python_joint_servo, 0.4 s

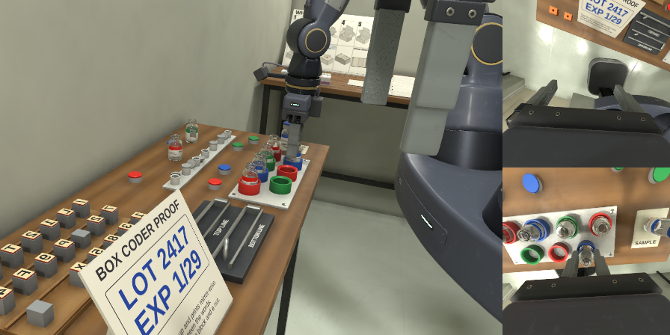R joints -3 29 -16 127 -32 23 31, 344 -258 49, 0 0 -100, -24 -97 0, 28. L joints -19 -5 -19 113 -23 74 7, 329 292 282, 0 0 -100, 0 -100 0, 110. Torso joints 529. Camera 425 597 353, 0 -92 -38, -100 -4 9
right.servo_j([-0.044, 0.514, -0.280, 2.224, -0.550, 0.405, 0.549])
right.gripper.move(0.028)
left.servo_j([-0.334, -0.095, -0.335, 1.966, -0.399, 1.289, 0.117])
left.gripper.move(0.110)
torso.move(0.529)

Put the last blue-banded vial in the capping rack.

right.servo_j([-0.044, 0.530, -0.286, 2.223, -0.555, 0.390, 0.554])
right.gripper.move(0.025)
